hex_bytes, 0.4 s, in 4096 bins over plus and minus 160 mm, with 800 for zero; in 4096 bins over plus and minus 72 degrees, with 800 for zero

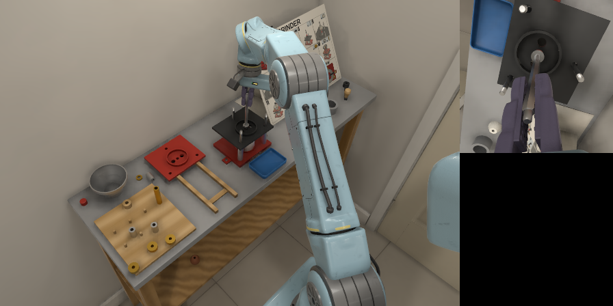R 48 701 839, -7 97 -24, -95 1 30, 7. Base. Camera 1705, 0 74 67, 100 0 0

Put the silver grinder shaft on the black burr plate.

7EA7FD846800800800FFF800800800
